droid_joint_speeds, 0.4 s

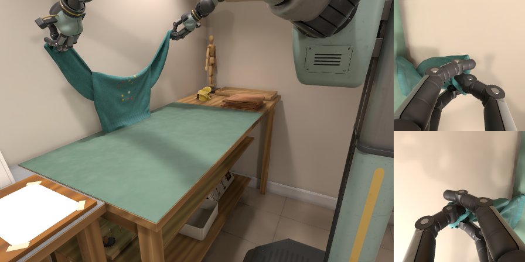R joints 124 47 -121 81 -38 -3 -47, 815 -331 1222, 82 10 -57, -58 14 -80, 0, tips 0 1 140, 23 -14 139, 0 14 151, -23 -13 140. L joints 122 47 -121 83 -36 -5 -47, 814 327 1200, 81 -10 -57, 58 14 80, 0, tips 0 0 139, 23 14 139, 0 -15 150, -23 10 140. Torso joints 753. Base. Camera 34 819 1207, 46 -81 -36, -87 -49 -1

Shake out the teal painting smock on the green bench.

[-0.05, 0.20, -0.02, 0.33, 0.03, -0.18, 0.01, 1.00, 0.000, 0.000, 0.000, 0.000, 0.000, 0.000, 0.000, 0.000, 0.000, 0.000, 0.000, 0.000, -0.05, 0.20, -0.02, 0.32, 0.05, -0.20, 0.00, 1.00, 0.000, 0.000, 0.000, 0.000, 0.000, 0.000, 0.000, 0.000, 0.000, 0.000, 0.000, 0.000, 0.000, 0.000, 0.000, 0.000]
